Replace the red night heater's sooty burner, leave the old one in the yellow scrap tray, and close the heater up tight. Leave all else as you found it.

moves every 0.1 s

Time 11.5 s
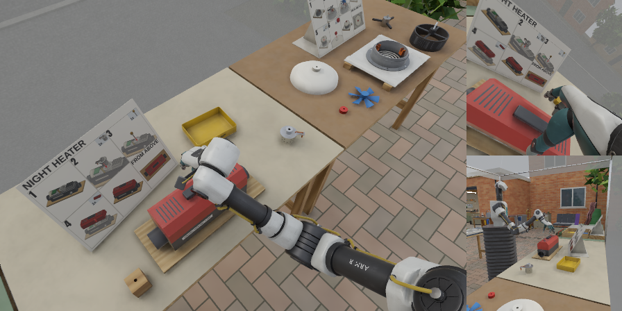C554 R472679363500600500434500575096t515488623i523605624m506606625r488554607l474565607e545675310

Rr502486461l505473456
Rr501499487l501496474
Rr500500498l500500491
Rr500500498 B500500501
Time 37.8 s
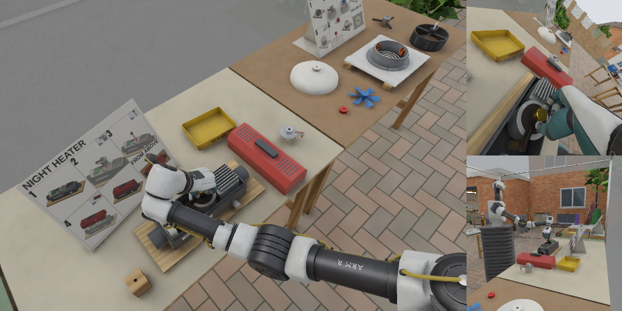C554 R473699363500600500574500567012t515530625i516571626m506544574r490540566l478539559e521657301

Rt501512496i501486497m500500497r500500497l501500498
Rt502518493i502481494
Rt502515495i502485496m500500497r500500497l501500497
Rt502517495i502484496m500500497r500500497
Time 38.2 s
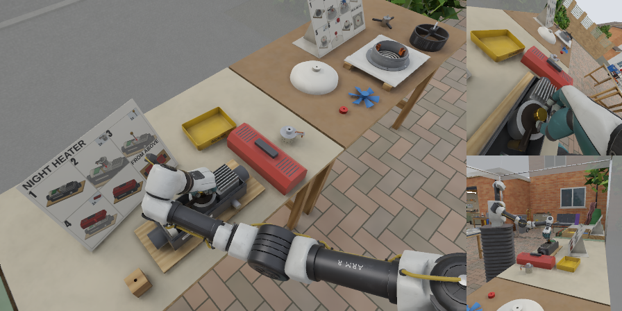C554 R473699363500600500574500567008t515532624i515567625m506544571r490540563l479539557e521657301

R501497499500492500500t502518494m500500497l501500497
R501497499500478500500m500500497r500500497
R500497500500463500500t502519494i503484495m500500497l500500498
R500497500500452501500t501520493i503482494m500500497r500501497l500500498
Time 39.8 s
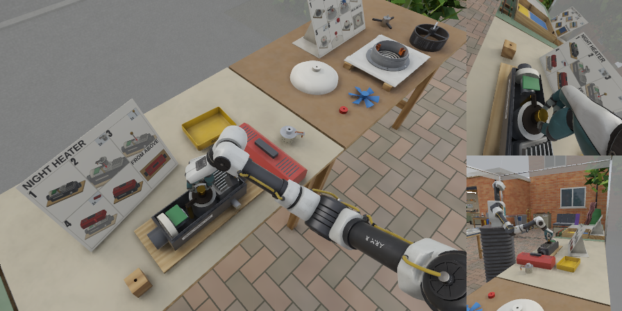C554 R473699365501600502403501475009t511532624i515566625m506545563r490542556l478541551e559671325

R500498493498450500500t508519494r499501500l500501500
R501497494498455500500
R501497493498462500500
R501497493498473499500
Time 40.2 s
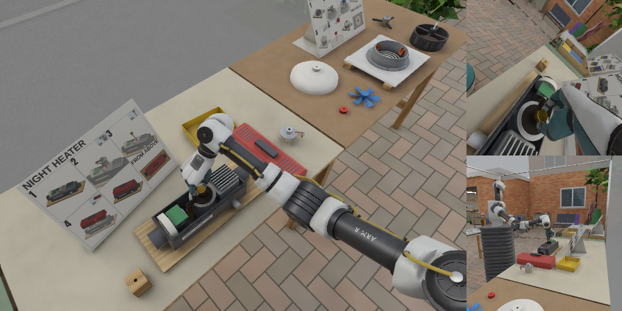C554 R473699365499600501433500426009t512531624i515565625m506545563r490543556l478542551e544658328

R502497493498483499500
Ri503485495
R503498493
hold
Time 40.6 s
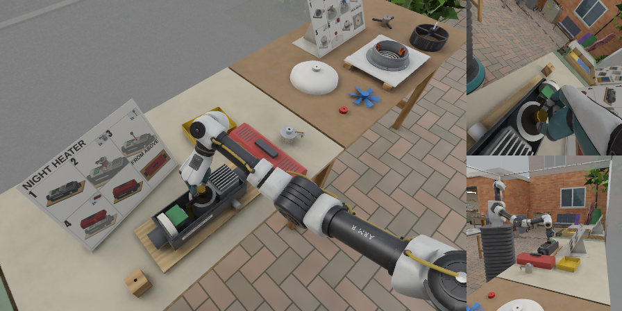C554 R473699365499600501441500419010t512531624i515565625m506545563r490543556l478542551e539652328

Rt508521493
R502497497500500500500
hold
Rt508522492
hold
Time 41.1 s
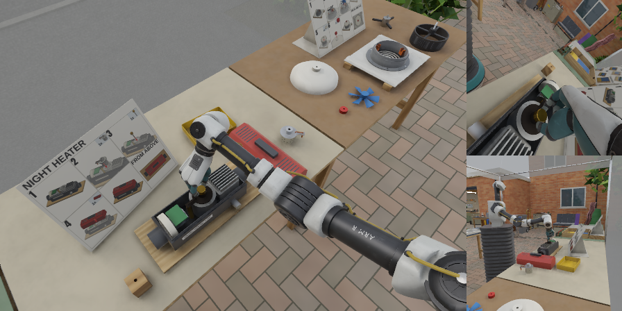C554 R472699365498600502441501419009t514531624i516566625m506545563r490543556l478542551e538652328

R502498498500500500500t507521493
hold
hold
hold
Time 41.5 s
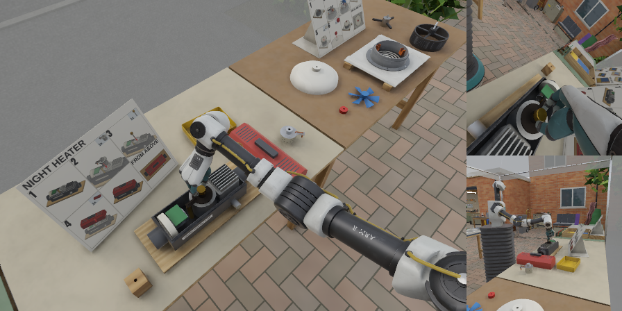C554 R472699366498600502442501419009t515532624i516566625m506545563r490543556l478542551e538651328

R501498498500500500500
hold
hold
R502498497
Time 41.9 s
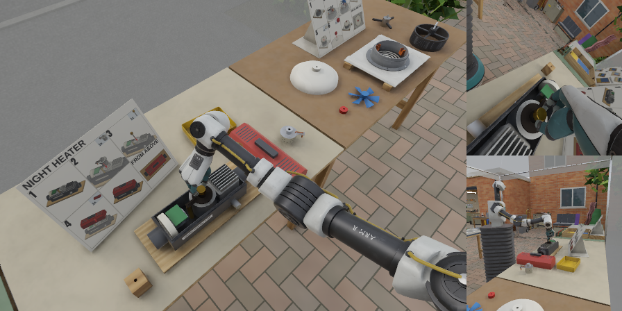C554 R472699366497600503442501419009t517532624i516566625m506545563r490543556l478542551e538651328

Rt503517494i501485496
R503498494499500499500t501507498i500494499
R504497491498501498500t500499500i500501500
R504498492497510498500t501498500i501503500
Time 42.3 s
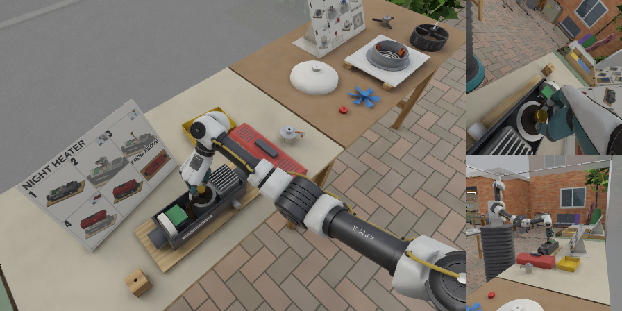C554 R473699365499600501441500420013t514528625i515567625m506545563r490543556l478542551e539652328

R503498494498522498500t503497500i501505500
R502498496499532499500t503494499i500506500m500499504r500499502l501498502
R501498497500540500500t502494499i500502500m500498507r500498506l500499503
R501498499500547500500t500495499m500498507r500499505l501498505
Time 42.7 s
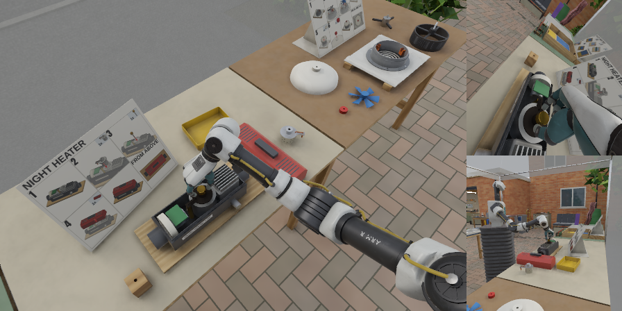C554 R473699364501600500410501456021t517522624i516572625m506544568r490541560l478541553e551664328

R500499499500552501500t499499500m500500507r500499503l500499503
R500499498500553501500i499500500m500500505r500500502
R500499498500555501500r500500502l500500502
R500498499500557500500r500500502
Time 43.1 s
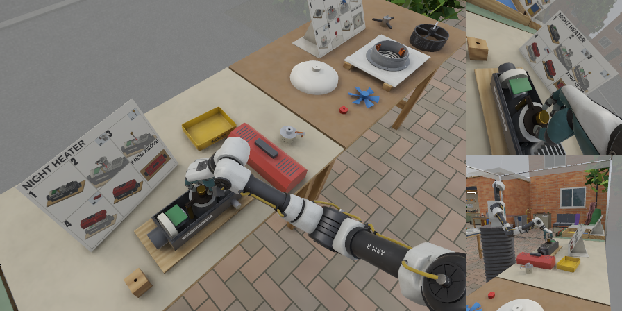C554 R473699364500600500405500530021t516521624i515572625m506543573r490541563l478540557e561676321

R500499499500558500500t499500500r500500502
R501499499500558499500r500500502l500500502
R501499499501558499500
R500498498501559499500r500500502
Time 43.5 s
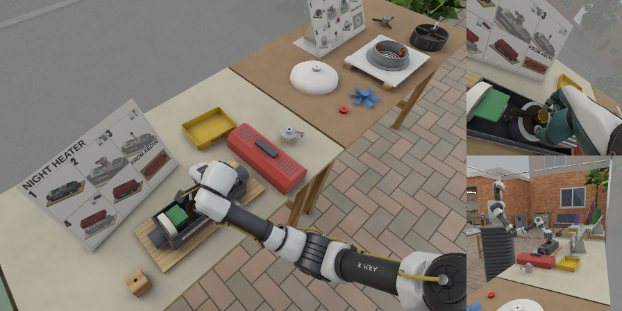C554 R473699364499600500457500590021t515522624i515572625m506543574r490541565l478540559e550681306

R500499498500558498500r500499501l501500501
R500498498500558498500
R501498498500557498500l501499501
R501497498500554499500t500501500
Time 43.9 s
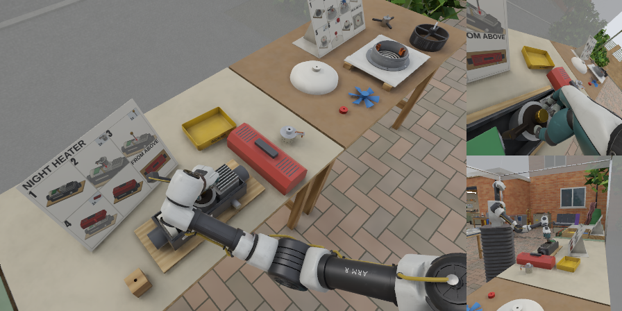C554 R473699364499600499535501594021t515522624i515572625m506543574r490540566l479539560e533672299

R501497498500548499500t500504500i500496500
R501497498500538499500
R501498498500525499500t500504500
R502497499t500504500i500496500
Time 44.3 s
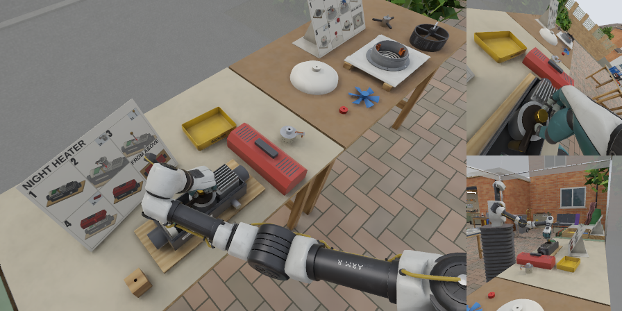C554 R473699364500600500574500568015t515526624i515569625m506543574r490540566l479539560e521657301

R502498499500503500500
R501498499500500500500t500503500i500496500
R501498499500495500500t500500499i500499500
R501498499500488500500t500508498i501492498m500500499r500500499l500500498
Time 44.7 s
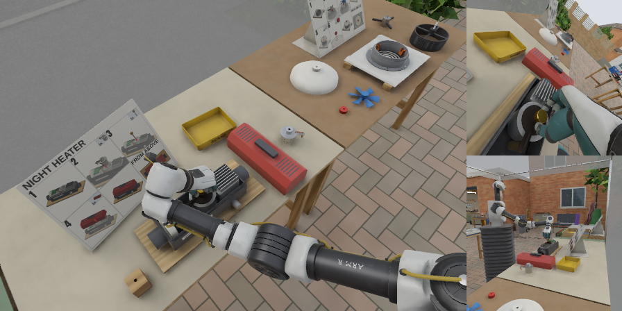C554 R473699364500600500571500570013t515527624i515567625m506543574r490540566l479539560e521657301

R501499499500477500500t501514496i502486496m500500497r500500497l500500497
R500498499500464500500t502517496i503484495l501500497
R500497499500454500500t501512497i502487496m500500497r500500497l501501497
R499497499501447501500i502488497m500500497r500500497
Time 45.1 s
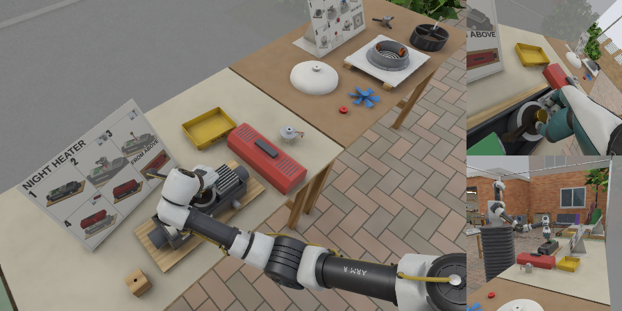C554 R473699364501600499526501597010t515530624i515566625m507543570r490540563l479539556e531670299

R499498499501444501500t500507499i501491498m500500497l500500498
R499497499500443500500t501507499m500500497r500500497l500500498
R499498498500442500500t502506499i502491498m500500497l500500498
R499498498500442500500t502507498m500500497r500501497l500501498
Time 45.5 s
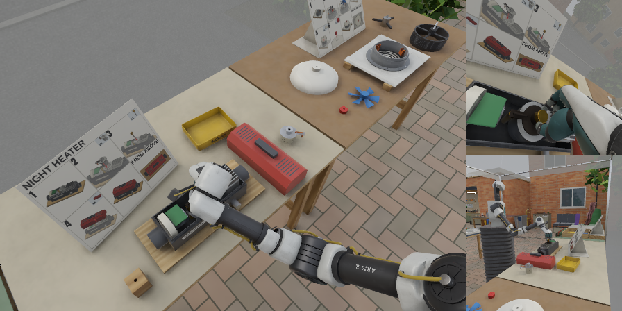C554 R473699364501600500448500585011t514529624i515566625m507543566r490540559l479540554e547680304

R500498498500442501500m500500497l500501498
R500498497499443501500i501492498m500501498r500501498l500501498
R500498497499443501500
R500498497499444500500i501491498m500501499r500501499l500501499
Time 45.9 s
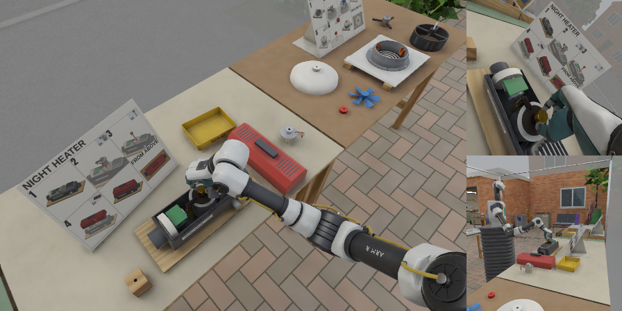C554 R473699365501600501402501522011t514529624i515566625m507544564r490541557l478541552e560677319

R500498497499445500500m500501499
R500498496499446501500t503509498i502490497r500501499
R500498496499448501500t503513497i502487496r500501499
R500498497499452500500t503515496i502486496
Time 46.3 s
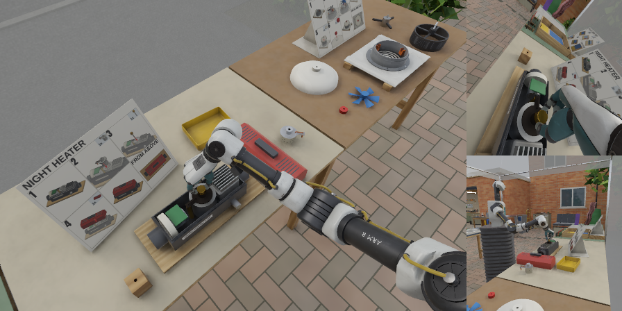C554 R473698365500600501413500450012t514528624i515565625m507545563r490542556l478542551e553666327

R501498497499458500500t504518495i503483495r500501499
R501498496499468500500t503519494i503483494
R502498496500478500500
R502498496500488499500
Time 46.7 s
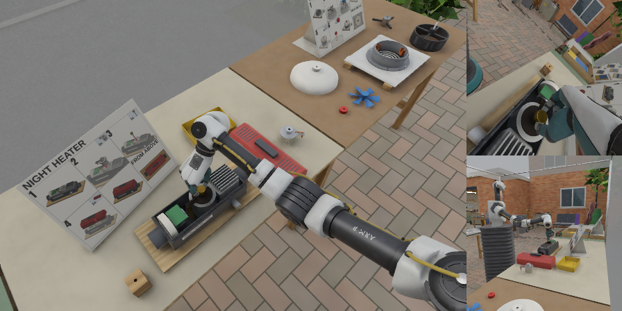C554 R473698365499600500440500420011t515528624i515564625m507545563r490543556l478542551e539652328

R502498496500495499500
hold
hold
R502498498500500500500
hold
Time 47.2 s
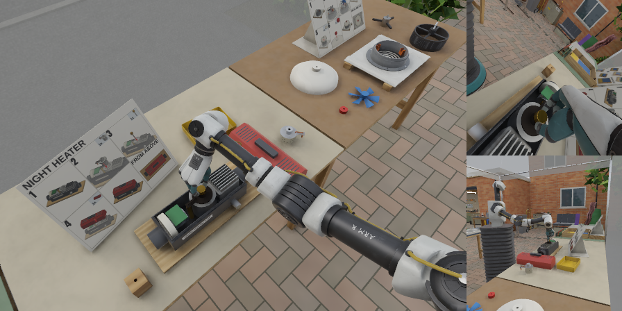C554 R472698365499600500442499418011t516529624i515564625m507545563r490543556l478542551e537650328

hold
hold
R501498498500500500500
hold
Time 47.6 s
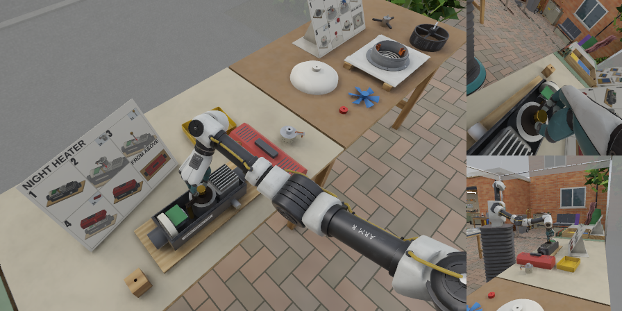C554 R472698365499600500442499418011t516529624i515565625m507545563r490543556l478542551e537649328

hold
hold
R503498496t501514496i502487496
R503498495500502499500t500505499i500496499
R503499496500512499500t500499500i500501500
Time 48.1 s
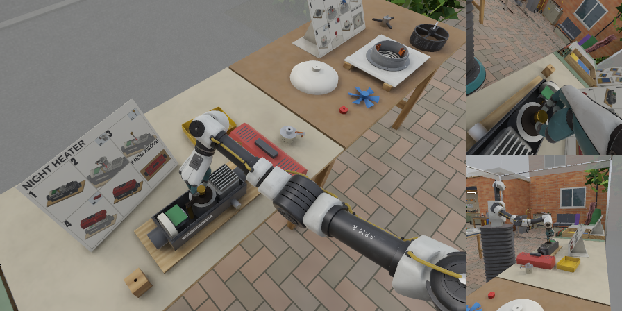C554 R473698365499600500441500419012t515528624i515565625m507545563r490543556l478542551e538651328

R503499497500523499500t501497500i500503500
R503499497500532500500t502497500i500505500
R502498498500541500500
R501498498500547500500t500497500m500499503r500499502l500499501
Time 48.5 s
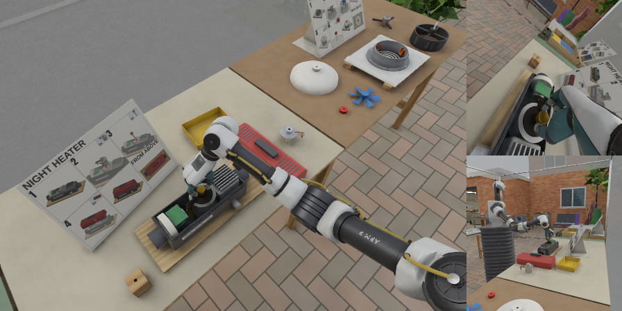C554 R473699364501600500413501450018t516525624i515569625m507545563r490543556l478542551e551664328

R500498498500551501500i500501500m500499507r500497503l501497503
R500498498500552501500i500501500m500498507r500498506l501498505
R500498498500554501500m500499507r500499504
R500498499500556500500m500500505r500500503l500500502
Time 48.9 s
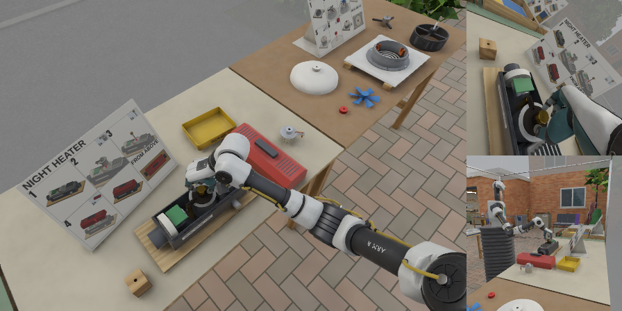C554 R473698364500600500402500520019t516523624i515571625m507543570r490540561l479539555e561675321

R500499499500558500500t499499500i500501500m500500502r500500502l500500502
R500499499501558499500m499501502r500500502
R500499499501558499500r500500502l500500502
R500499499500559499500r500500502l500500502
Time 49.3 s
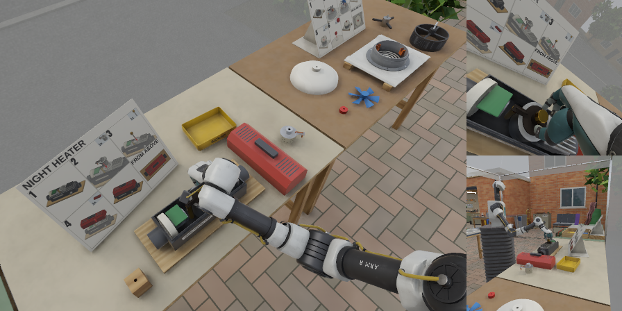C554 R473698364499600499447500585021t515522624i515572625m506544574r490540563l479539557e550681306

R501499498500559499500r500500502
R501498498500559498500r500500502
R500498498500556498500l500500501
R500497498500553498500
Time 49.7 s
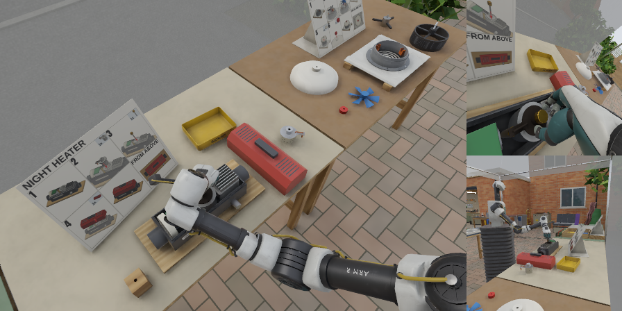C554 R473699364499600499526501597021t515522624i515572625m506544574r490540566l479539559e533672299

R501497498500547499500t500504500i500497500
R501497498501539499500
R501498498500526499500t500504500
R501498498500513500500t500504500i500497500
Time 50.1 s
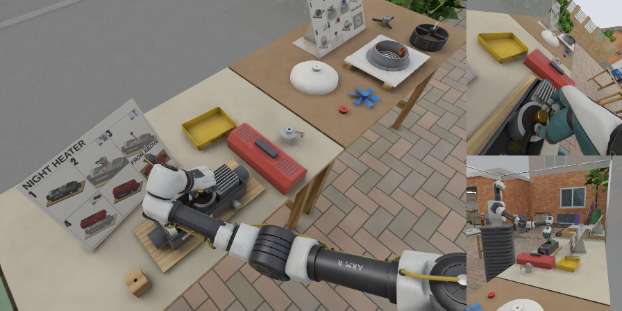C554 R473699364500600500572500569016t515525624i515570625m506544574r490540566l479539560e521657301

Ri500497500
R501498499500500500500t500503500i500497500
R500498499500495500500t500503500i500497500
R500498498500489500500t500499500i500497500
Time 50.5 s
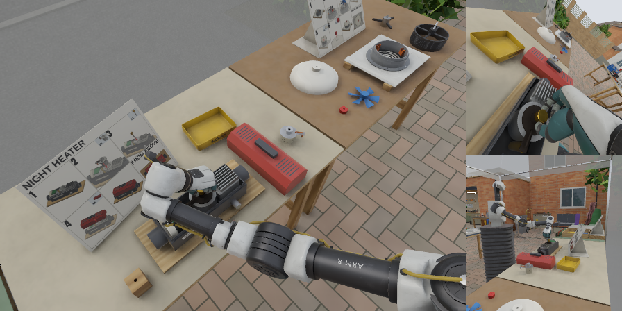C554 R473699364500600500573500568013t515528624i515568625m506544574r490540566l479539560e521656301

R500499498500478500500t500502499
R501498498500466500500t501510497i501490497m500500498r500500498l500500498
R501498498500456500500t501518495i502483495m500500497r500500497l501500497
R501498499500450500500t502518495i503481494
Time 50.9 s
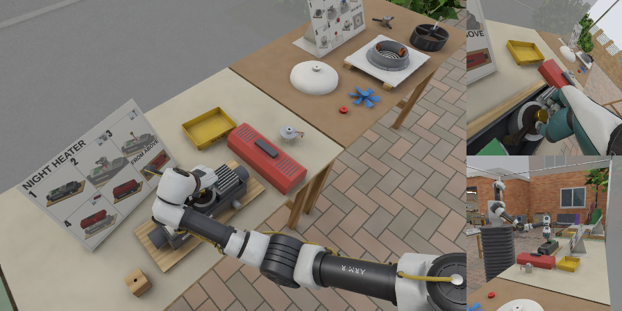C554 R473699364500600499538500593010t516530624i515567625m506544572r490540564l479539558e530669299

R500498499500445500500t500511497i502487496m500500497r500500497l501501497
R500498499500443501500t500505499i501492498m500500497r500500497
R500498499500442501500m500500497l500500498
R500498499500443501500m500500497r500500497l500500498
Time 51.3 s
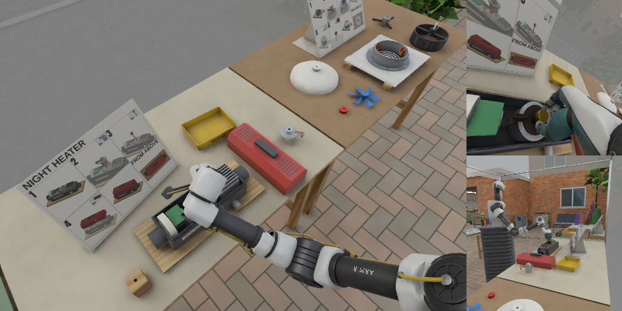C554 R473699364500600499462501592011t515530624i515567625m506544569r490540561l479540555e546680303

R500498499501442500500t500508498m500500497l500500498
R501498499500443500500t500510497i501490498m500500497r500501497l500501498
R501498499500442500500t500513496i502488497m500500497l500501498
R501498499499443501500t501514496i503487497
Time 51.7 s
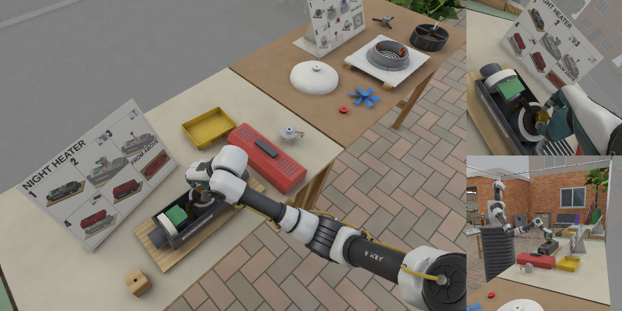C554 R473699364501600501406501535010t515530624i515566625m506544565r491541558l479541552e559678318

R501498499499445501500t501517495i503484495m500501498r499501499l500501499
R501498499499447500500t502518494i503483494r499501499l500501499
R500498498499447500500t501519494i502482494
R500498497499452500500r500501499
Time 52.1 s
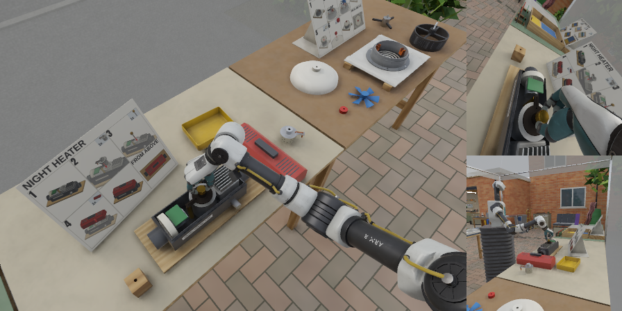C554 R473699364501600501408501461010t515530624i516566625m506545563r490542557l478542551e554666327

R500498497499457501500
R500497497500466500500
R500497497500476500500
R500498497500486500500
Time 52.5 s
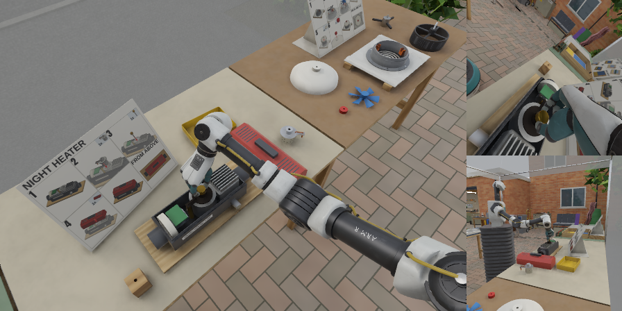C554 R473698364500600500437500422010t515529624i515565625m506545563r490542556l478542551e540653328

hold
hold
R501498498500500500500
hold
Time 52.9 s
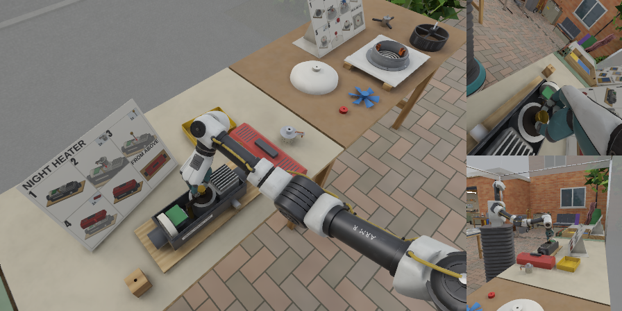C554 R473698364499600499442499419010t515529624i515565625m506545563r490542556l478542551e538651328

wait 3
R500497497t500510497i501492498
R499497497501502499500t500499500i500499500
R499498497501512499500t500498500i500502500
R500498498501524500500t500497500i500504500
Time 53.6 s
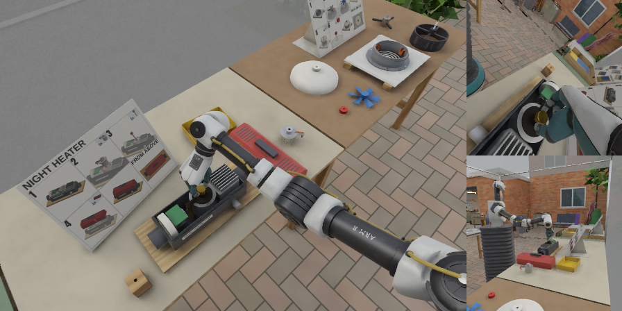C554 R473698364500600500437500422014t516526625i515565625m506545563r490542556l478542551e539653328

R502499498500532500500t500498499i500505500
R502498498500540500500i500502500
R501499499500547500500t500499500
R501499498500551501500t500498500i500500501m500499503r500499502l500499502
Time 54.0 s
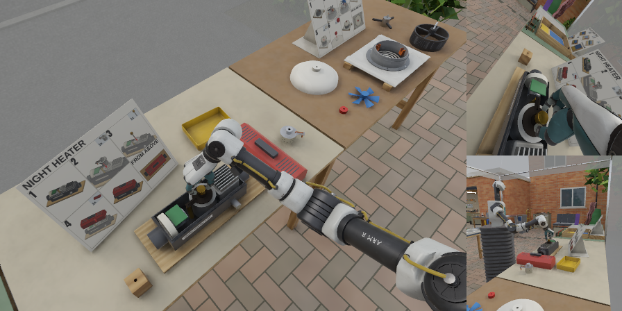C554 R473698364501600500406501466018t516524624i515569625m506545563r490542556l478542551e555667327

R501499498500552501500i500501501m500500506r500499504l500499503
R501498498500553500500i500502500m500500506l501497504
R500499499500556500500t499499501m500501505r500499506l501499505
R500499499500558500500i500501500m500501503l500500503
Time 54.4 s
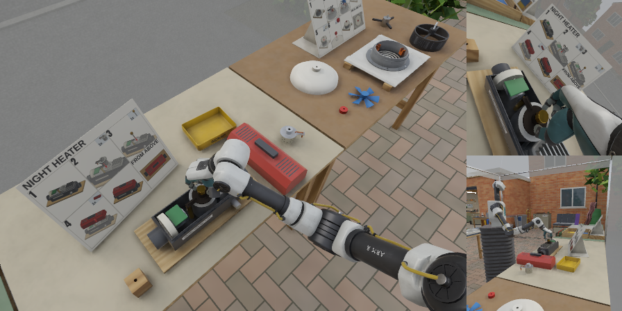C554 R473698364500600499408500540021t515522624i515571625m506544569r490541561l479539555e560678318

R500499499501558499500m500500502r500500504l500500503
R500499499501558499500m500500502r500500502
R500499498501558499500m500500502r500500502l500500502
R501499498500559499500m500500502l500500501
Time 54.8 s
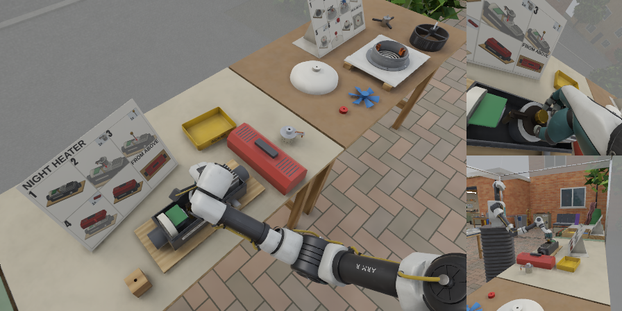C554 R473699364499600499467500594022t515522625i515572626m506545572r490540565l479539558e546680303

R501498498500558498500l500500501
R500497499500557498500
R500497499500553498500m500499501
R501497499500547499500t500507500i500495500m500499502
